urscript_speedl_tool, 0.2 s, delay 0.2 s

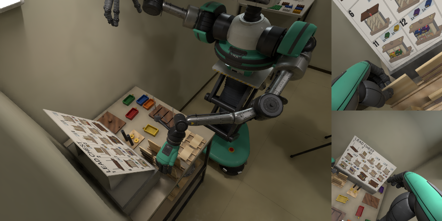R -166 283 678, 0 100 0, -67 0 -74, 96, tips 15 -12 123, 21 106 124, 4 106 125, -13 107 122, -28 104 102. L -73 758 318, 0 100 0, 60 0 80, 0, tips 17 -42 123, 22 -57 123, 4 -57 122, -12 -67 122, -28 -68 109. Base. Camera 1672, -7 78 63, 100 9 0

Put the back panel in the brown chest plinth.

speedl(in_tool([0.000, 0.000, 0.000, 0.00, 0.00, 0.00]), a=5) # right
rq_move(0) # right
set_thumb([0.000, 0.000, 0.000]) # right
set_index([0.000, 0.000, 0.000]) # right
set_middle([0.000, 0.000, 0.000]) # right
set_ring([0.000, 0.000, 0.000]) # right
set_little([0.000, 0.000, 0.000]) # right
speedl(in_tool([0.007, 0.004, -0.140, 0.00, 0.00, 0.00]), a=5) # left
rq_move(255) # left
set_thumb([0.000, 0.000, 0.000]) # left
set_index([0.000, 0.000, 0.000]) # left
set_middle([0.000, 0.000, 0.000]) # left
set_ring([0.000, 0.000, 0.000]) # left
set_little([0.000, 0.000, 0.000]) # left
set_base([0.000, 0.000, 0.00])
